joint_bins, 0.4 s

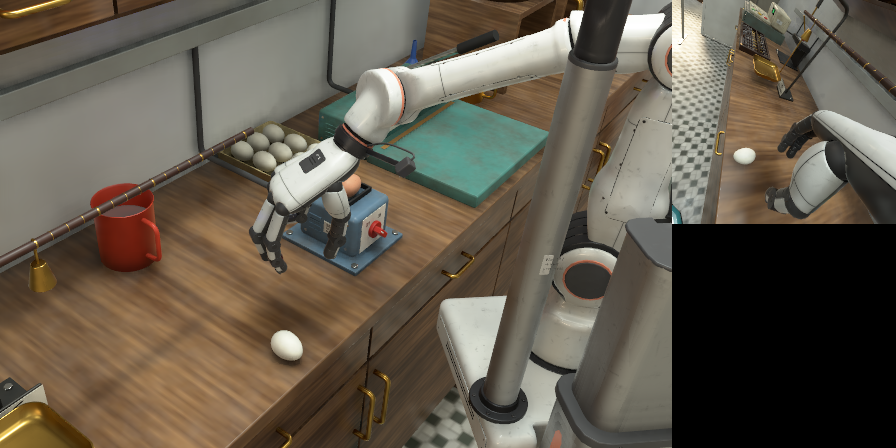R joints -63 -12 129 25 44 -74, 174 435 1013, 1 -1 -100, -20 98 -1, 66, tips 21 23 177, 34 110 178, 9 110 178, -14 57 94, -30 55 85. Torso joints 487. Camera -759 553 1756, 80 -14 -59, -14 -99 6

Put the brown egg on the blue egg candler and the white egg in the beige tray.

113 149 124 148 131 81 124 128 128 128 128 128 128 128 128 128 128 128 128 128 128 128 128
